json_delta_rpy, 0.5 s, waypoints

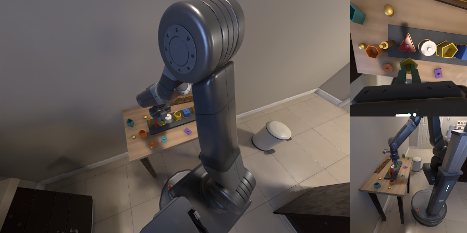R 46 446 941, -1 0 -100, 100 -3 -1, 12. Base. Head 54 52. Camera -128 63 1519, 36 50 -79, 81 -58 0

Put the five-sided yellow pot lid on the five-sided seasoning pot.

{"arm": {"position": {"x": 122.0, "y": 18.2, "z": -12.5}, "rotation": {"roll": -0.2, "pitch": -0.6, "yaw": -1.8}, "grip": 0.00}, "base": {"forward": 0.2, "left": -0.1, "turn_left": 0.0}}
